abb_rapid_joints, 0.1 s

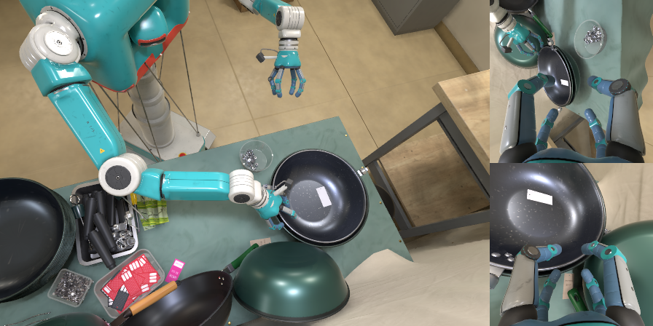R joints 52 38 -40 66 -136 48 -62, 710 -281 147, 71 15 -69, 11 -99 -10, 46, tips 0 -28 123, 29 0 123, 0 31 123, -33 0 124. L joints 47 28 -28 100 -123 73 -140, 546 59 245, 40 -63 -67, -85 2 -52, 66, tips 0 40 123, 40 0 123, 0 -40 123, -40 0 123. Torso joints 430. Camera 577 -544 987, -5 39 -92, 89 43 13
T_ROB_R: MoveAbsJ [52.4,38.4,-40.3,66.5,-135.7,47.7,-61.6], vmax, fine, tool0;
T_ROB_R: g_MoveTo 46.5;
T_ROB_R: Set_thumb [0.0,-28.4,122.9];
T_ROB_R: Set_index [28.8,0.0,123.2];
T_ROB_R: Set_middle [0.0,31.5,123.0];
T_ROB_R: Set_ring [-33.5,0.0,123.7];
T_ROB_L: MoveAbsJ [47.4,27.5,-27.9,100.1,-122.6,73.1,-140.5], vmax, fine, tool0;
T_ROB_L: g_MoveTo 66.0;
T_ROB_L: Set_thumb [0.0,39.7,122.9];
T_ROB_L: Set_index [40.0,0.0,123.3];
T_ROB_L: Set_middle [0.0,-39.7,123.2];
T_ROB_L: Set_ring [-39.6,0.0,123.1];
Set_torso [430.2];

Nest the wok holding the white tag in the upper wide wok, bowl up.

T_ROB_R: MoveAbsJ [49.5,43.6,-39.0,78.5,-136.7,53.3,-56.3], vmax, fine, tool0;
T_ROB_R: g_MoveTo 42.9;
T_ROB_R: Set_thumb [0.0,-28.4,122.7];
T_ROB_R: Set_index [27.8,0.0,123.2];
T_ROB_R: Set_middle [0.0,27.9,123.0];
T_ROB_R: Set_ring [-30.5,0.0,122.7];
T_ROB_L: g_MoveTo 66.1;
T_ROB_L: Set_thumb [0.0,39.8,122.8];
T_ROB_L: Set_index [39.9,0.0,123.3];
T_ROB_L: Set_middle [0.0,-39.6,123.2];
T_ROB_L: Set_ring [-40.1,0.0,122.8];
